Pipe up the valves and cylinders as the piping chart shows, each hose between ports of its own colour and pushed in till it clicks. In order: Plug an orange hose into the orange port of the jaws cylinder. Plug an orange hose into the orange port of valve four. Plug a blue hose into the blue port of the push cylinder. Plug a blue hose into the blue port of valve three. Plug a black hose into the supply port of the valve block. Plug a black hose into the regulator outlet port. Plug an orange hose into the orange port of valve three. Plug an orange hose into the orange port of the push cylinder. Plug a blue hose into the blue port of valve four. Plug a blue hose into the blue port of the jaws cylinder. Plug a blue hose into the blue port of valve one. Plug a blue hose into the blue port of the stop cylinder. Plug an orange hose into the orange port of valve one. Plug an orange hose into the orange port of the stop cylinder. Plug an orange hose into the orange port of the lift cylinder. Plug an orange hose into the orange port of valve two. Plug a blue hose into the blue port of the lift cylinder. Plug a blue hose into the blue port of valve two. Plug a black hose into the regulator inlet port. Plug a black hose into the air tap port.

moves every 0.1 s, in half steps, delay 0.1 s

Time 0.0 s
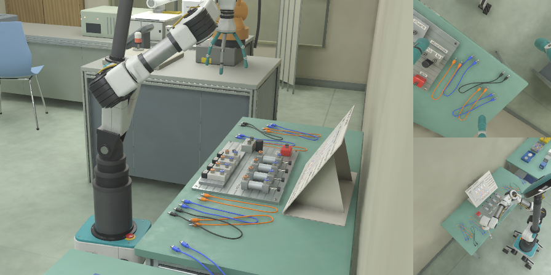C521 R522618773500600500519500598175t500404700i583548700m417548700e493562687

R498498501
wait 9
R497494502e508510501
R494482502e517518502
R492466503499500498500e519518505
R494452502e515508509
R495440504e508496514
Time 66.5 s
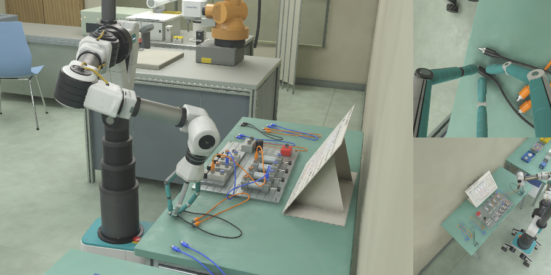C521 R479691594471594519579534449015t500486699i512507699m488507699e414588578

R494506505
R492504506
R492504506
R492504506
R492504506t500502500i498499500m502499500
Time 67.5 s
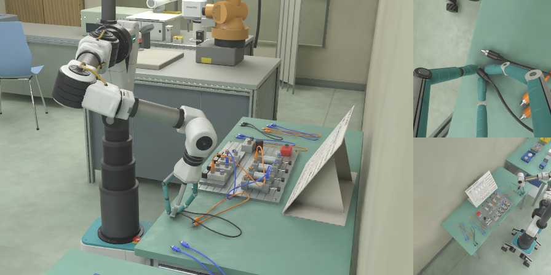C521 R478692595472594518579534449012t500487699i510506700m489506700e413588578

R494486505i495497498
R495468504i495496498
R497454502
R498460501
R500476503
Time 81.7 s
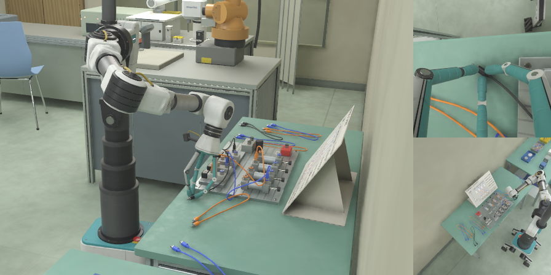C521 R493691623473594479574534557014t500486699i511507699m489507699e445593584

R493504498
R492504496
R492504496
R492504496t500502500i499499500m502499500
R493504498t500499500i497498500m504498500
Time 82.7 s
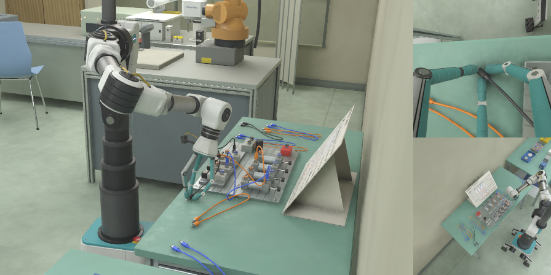C521 R491692622473594479574534557012t500487698i511506699m490506699e443593583

R498466501i496497499m505497499
R498452501t500502500
R497460502m505499499
Ri495499499
R497492502i495499498
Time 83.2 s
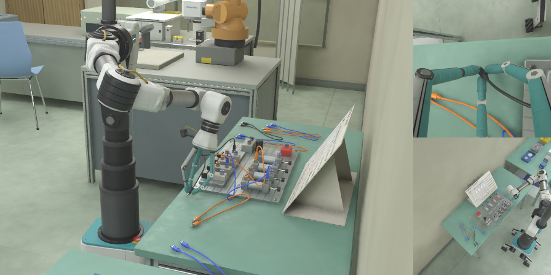C521 R491685622473594479574534558010t500488699i511505699m491505699e441591583

R500496503
hold
hold
hold
hold
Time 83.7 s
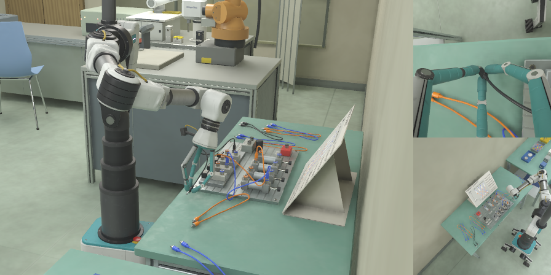C521 R491685622473594479574534557010t500488699i511506699m491505699e441591583

hold
hold
Rm505499498
R499488506t500502499i494498498m506498497
R504466512i493498498
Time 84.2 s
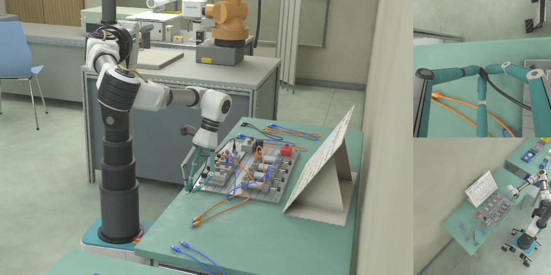C521 R491685622473594479574534557010t500488699i511506699m491505699e441591583

R510436520e504476499
R516408530500504497500e507464499
R520392538499508493500e512456503
R523388548499516488500
R529396559500522484500m507498498
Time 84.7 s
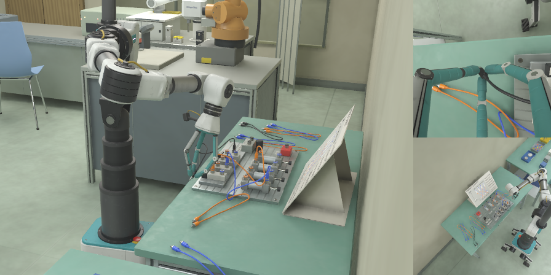C521 R494668627475595480577532555010t500489698i510506699m491505699e444583583

R538414574499526483500
R548438590501526482500
R555464602502528483500
R557484608502528483500m506499498
R558494609504528482500e576492542
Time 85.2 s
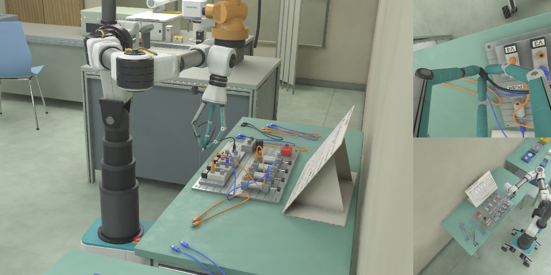C521 R505654646485598484590520538010t500489698i510506699m491505699e458578589

R558496609504526482500
R558496609505526481500t500503499i494497498m506496498
R558498609505528481500
R557498608506528482500
R558498609506528482500e567502559
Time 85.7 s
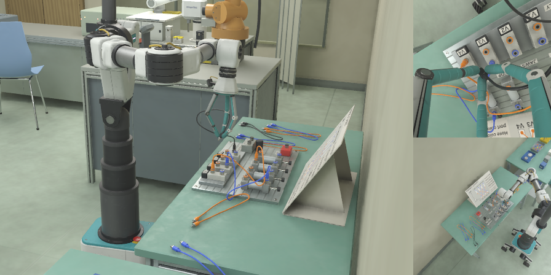C521 R519654670495599489598507518010t500489698i511505699m491505699e476578602

R558498609506528482500e564502562
R558498609506528482500e562504566
R558496609509526483500e557506569
R558498609509526483500
R557498608509526483500
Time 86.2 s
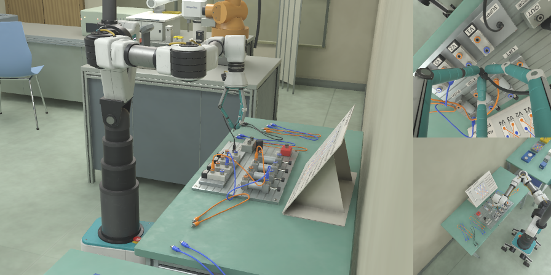C521 R533654695506600493600494497010t500489698i511505699m491505699e491578619

R557502608509526485500
R557510608507522487500
R552530599507516489500
R538562574e529538559
R524582547e516544536
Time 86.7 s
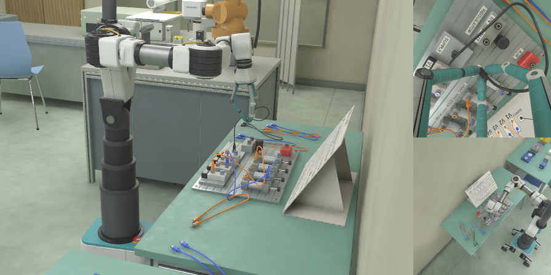C521 R546657718514599497597486480010t500489698i510505699m491505699e502583637

R510580520
R502560509
hold
R497512502
R498500501
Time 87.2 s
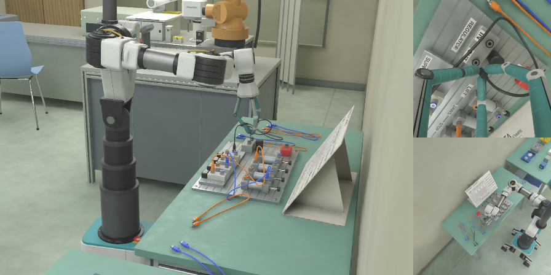C521 R549671722515599498597485479010t500489698i510505699m491505699e503590640

hold
hold
hold
hold
R498510501
R498520501
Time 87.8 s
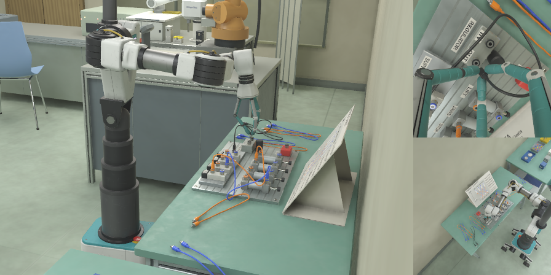C521 R549672722515599498597485479010t500489698i510505699m491505699e502590640

R498524501
R498518504
hold
hold
R498500501
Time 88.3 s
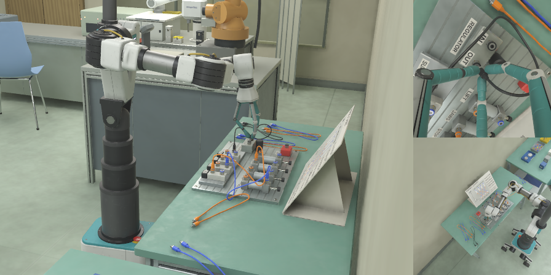C521 R549675722515599498597485479009t500489698i510505699m491505699e502592640

hold
hold
R497500502500500503500
R497498502501500507500
R497498502501500512500
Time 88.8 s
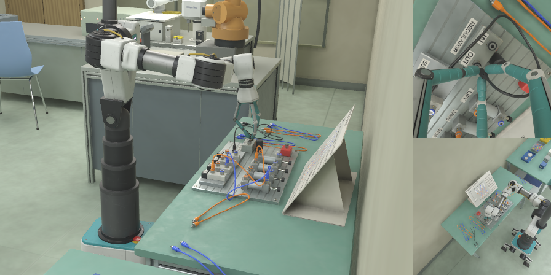C521 R549675722514599498597486479009t500489698i510506699m491505699e502592640

R497500502502500516500
R495500504502500519500
R495502504502500519500
R495500504501500514500
hold
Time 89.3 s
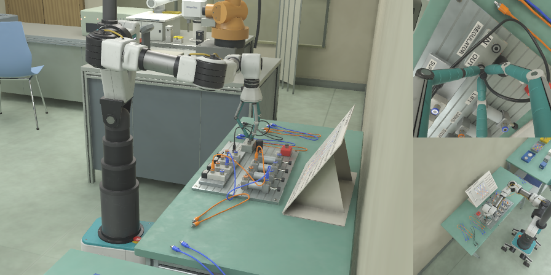C521 R547675722501600500598499479009t500490698i510505699m491505699e503593642

hold
hold
hold
hold
R496500501501500494500t500506498i490494496m510495496
R496500501503500490500t500510497i485491494m515492494
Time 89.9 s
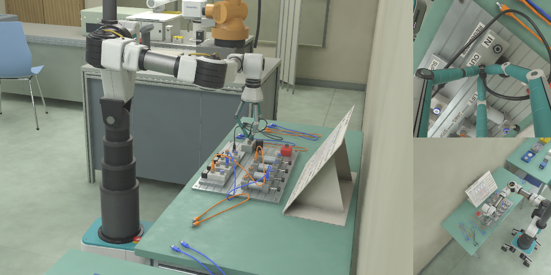C521 R547675722500600500598500479008t500490698i510505699m491504699e503593642

R494504499i484491494m516492494
R496510501502500496500t500509497i484492494
R497514502e499504498
R500516503
R498514501
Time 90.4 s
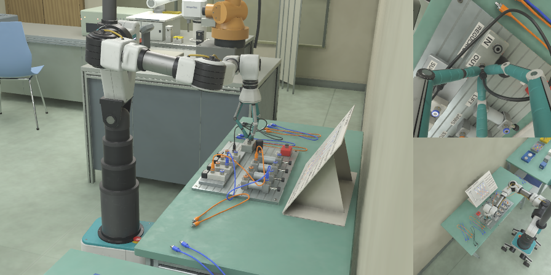C521 R547676722505600501598496479007t500491698i509505698m492504698e502593640

hold
hold
hold
R497510502499500496500t500511496i481490492m519490492
R495510504498500491500t500514494i477488489m523487489
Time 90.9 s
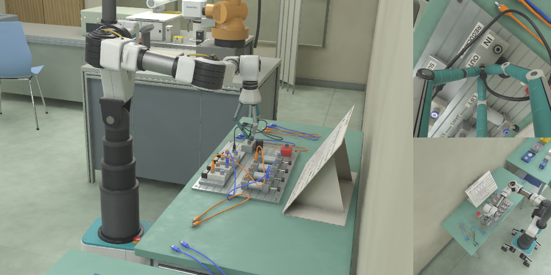C521 R547677722505600501598496479007t500491697i509505698m492504698e502593640

R494514502t500515494i476487489
R496518501m524487489
R497522502
R497524502500500500500
hold
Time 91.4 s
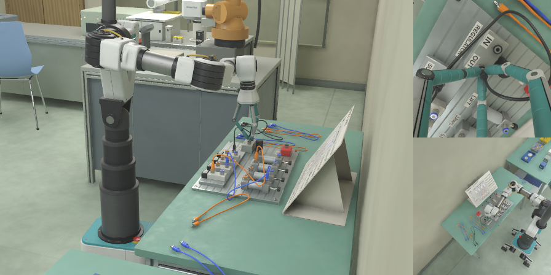C521 R547678722509600501597491479006t500492697i509505698m492505698e502594640

R498516501
hold
hold
hold
R498506501
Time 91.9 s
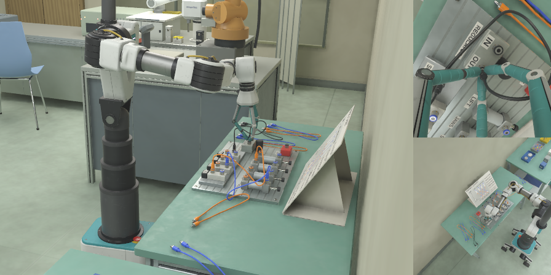C521 R547678722510600501597491479006t500492697i509505698m492504698e502594639

R500498503t500511496i481489492m519489492
R500498503500500500500t500502500i492495497m508496497
R500496503t500494502i502502501m497502501
R497494502t500493502i505504501m494504501
R497490502t500493502i505504501m494505501
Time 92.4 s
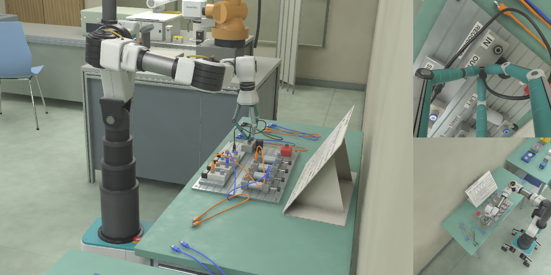C521 R547678722509600501597491479014t500486699i511507699m489506699e502594639

R500476503t500497501i504502501m496503501
R500460503i501500500m499501500
R498442501
R498426501i499500500e502456496
R498402501e502442496
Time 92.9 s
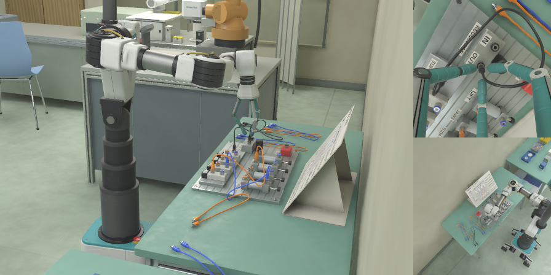C521 R547668722510600501597491479021t500483700i514508699m485509699e502589638

R497384500e500434497
R493374488e493432485
R488376471498498501500
R475400443495490504500
R466426415494482505500
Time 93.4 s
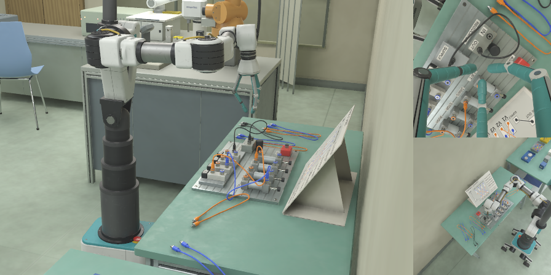C521 R545643717510600501598491481021t500483700i514508699m485509699e500574634

R457458394491476507500
R454478383491472507500
R453492382489470509500e442494416
R453498382489470509500e435498414
R453498382489470509500e433498421
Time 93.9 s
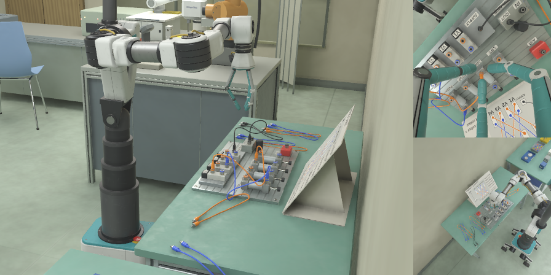C521 R535637691505600496600495503021t500483700i514508699m485509699e487572614

R453500382489470509500
R453498382490470510500
R453498382490470510500
R453498382492470509500
R454498381492470509500
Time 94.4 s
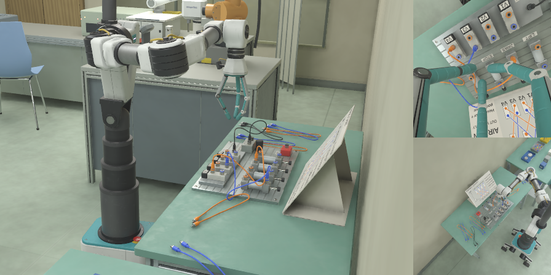C521 R525638663501599490596502526021t500483700i514508699m485509699e470573598

R453498382491472512500e410504441
R452498380491472512500
R453498382491470512500
R453498382491470512500
R453498382491470512500
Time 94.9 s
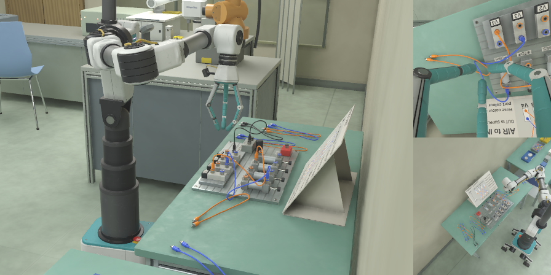C521 R514638635495599484587512547021t500483700i514508699m485509699e450575586

R454498381491470512500
R453498382494470512500
R453498382494472512500
R453502382494472512500
R454510383493472513500
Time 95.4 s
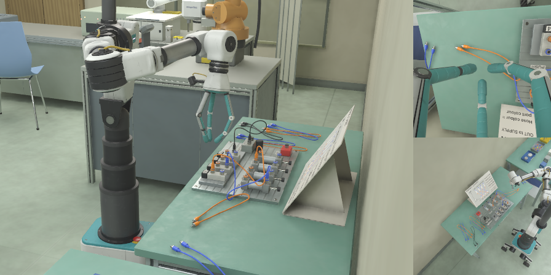C521 R504638608491597479573521565021t500483700i514508699m485509699e430578580

R457532394494470515500
R463560407494470515500
R473590437494470515500
R484612464496472514500e489520499
R493624488496474511500e503520500
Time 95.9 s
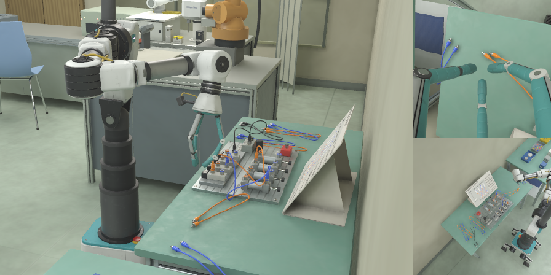C521 R496653588485595473553531579021t500483700i514508699m485509699e420583578

R499628498496480508500
R497628502497486505500
R497626502
R498604504
R498576504
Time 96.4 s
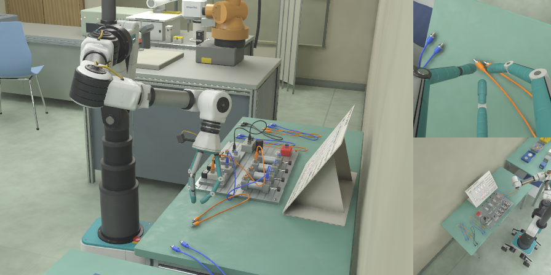C521 R496681587483594469544535583021t500483700i514508699m485509699e425589579

R498542504
hold
hold
hold
R499512506502502499500t500503500i498499500m502499500
R502524509t500503499i497498499m503498499
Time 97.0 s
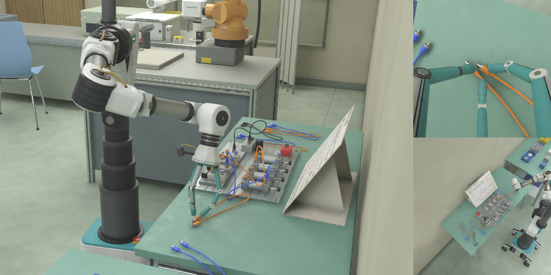C521 R496687588484594469544534583021t500483700i514508699m485509699e426591579

R501526507t500505498i495497498m505497498
R500516503500502500500t500501500i500499500m500500501
R496508498t500503500i497498500m503498500
R495504497i498499500
R495506497t500498501i502501501m499500501
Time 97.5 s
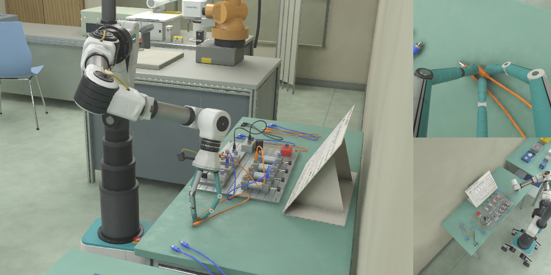C521 R496691588484594470545534582011t500488699i510506699m489506699e427592579

R493506495i503502501m498501501
R493508495t500497501i503502501
R494506492i498499501m503499500
R493504495i496498500m505497500
R492504493i495497500m505497500
